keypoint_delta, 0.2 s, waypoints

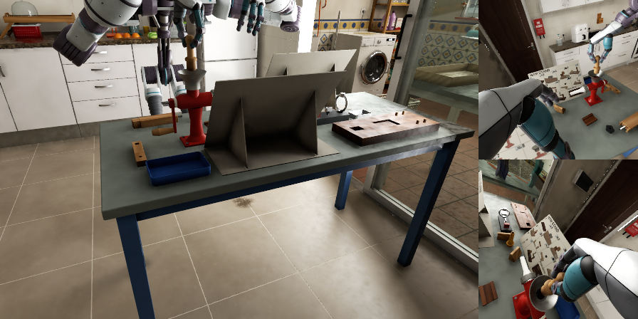R -151 112 979, 1 100 0, 89 -1 -45, 9, tips 21 43 153, 34 69 154, 8 76 155. L 28 99 1323, -31 94 -13, -38 1 92, 113, tips 22 9 153, 34 -124 155, 9 -124 155. Base. Camera 1230, 1 47 88, 100 -1 0

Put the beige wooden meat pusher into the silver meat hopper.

R510527482498497517482501525t502526490i498491496m500485493 L501501499502500495499500504t500500500i500500500m500500500 B500500500
